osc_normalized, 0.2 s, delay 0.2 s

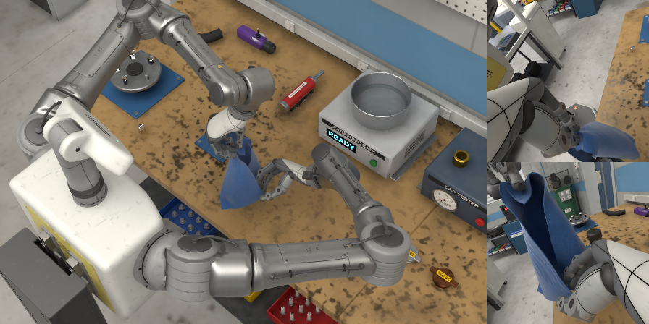R 467 -53 1057, -72 32 -61, 40 91 0, 19, tips 16 35 133, 24 69 135, 6 71 135, -11 69 131. L 444 10 1225, 16 -13 -98, 75 -63 20, 0, tips 16 -35 134, 25 -49 134, 8 -52 136, -11 -52 132. Camera -255 -811 2597, 40 45 -80, 68 -73 -7

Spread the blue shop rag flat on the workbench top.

[-0.010, 0.003, -0.008, 0.000, 0.000, 0.000, 0.47, 0.000, 0.000, 0.000, 0.000, 0.000, 0.000, 0.000, 0.000, 0.000, 0.000, 0.000, 0.000, 0.000, 0.000, 0.000, 0.000, 0.000, 0.000, 1.00, 0.000, 0.000, 0.000, 0.000, 0.000, 0.000, 0.000, 0.000, 0.000, 0.000, 0.000, 0.000]
